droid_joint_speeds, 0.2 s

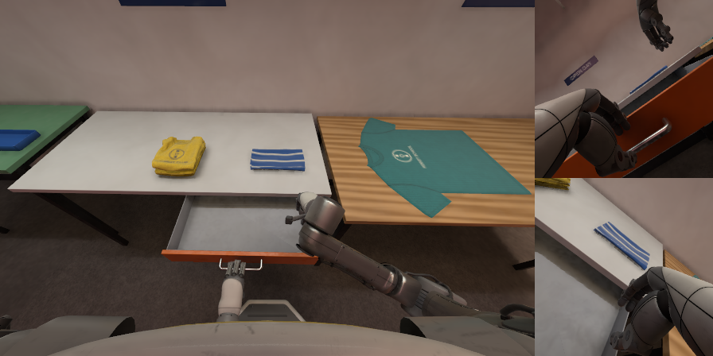R joints 13 29 -52 132 -4 -96 60, 459 -126 893, 0 0 -100, 100 0 0, 42, tips 14 22 134, 25 80 136, 6 80 135, -12 80 131. L joints 0 34 -91 100 -79 -85 114, 290 95 770, 64 0 -77, -77 0 -64, 33, tips 15 -26 134, 24 -75 135, 7 -76 135, -11 -76 131. Torso joints 808. Base. Head 0 50. Camera 129 0 1502, 64 0 -77, 0 -100 0

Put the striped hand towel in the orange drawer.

[0.01, 0.04, 0.05, 0.00, 0.06, 0.02, -0.02, 0.60, 0.000, 0.000, 0.000, 0.000, 0.000, 0.000, 0.000, 0.000, 0.000, 0.000, 0.000, 0.000, 0.02, 0.18, 0.02, 0.93, 0.52, -0.02, -0.77, 0.66, 0.000, 0.000, 0.000, 0.000, 0.000, 0.000, 0.000, 0.000, 0.000, 0.000, 0.000, 0.000, 0.003, 0.000, 0.000, 0.00, 0.00, 0.00]
